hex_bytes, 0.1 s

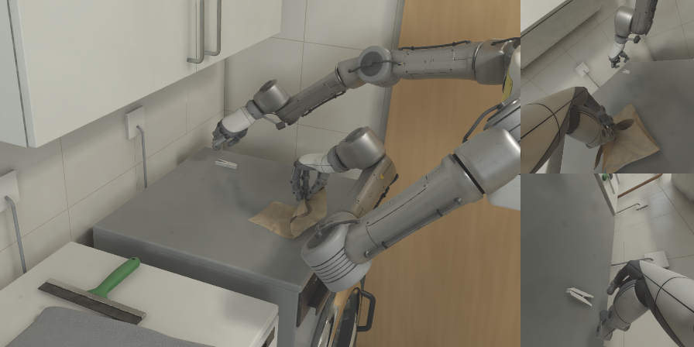R -85 729 1719, -37 83 42, -75 0 -66, 19, tips 16 26 122, 18 75 123, 7 47 80, -11 43 71. L 144 688 1340, -18 98 12, 78 22 -59, 0, tips 17 -41 135, 25 -54 136, 6 -53 136, -11 -51 132. Camera 787, 2 43 90, 100 -4 0

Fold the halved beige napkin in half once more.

800800800800800800D178008008008008008008008008008008008007FC78782972D817834FF9800800800800800800800800800800800800
